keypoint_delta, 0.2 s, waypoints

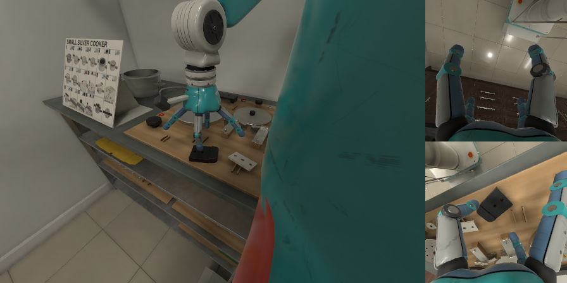R -23 210 299, 0 100 0, 14 0 99, 77, tips 0 -46 123, 98 0 107, 0 45 123, -95 0 109. L -342 119 -232, 0 100 0, 87 0 50, 126, tips 0 73 123, 73 0 123, 0 -73 123, -73 0 123. Base. Head -60 38. Camera 290, 0 62 79, 100 0 0

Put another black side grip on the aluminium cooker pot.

R500504499500499496502499505t500500500m500500500r497500497 L500500500 B500500500 E501500
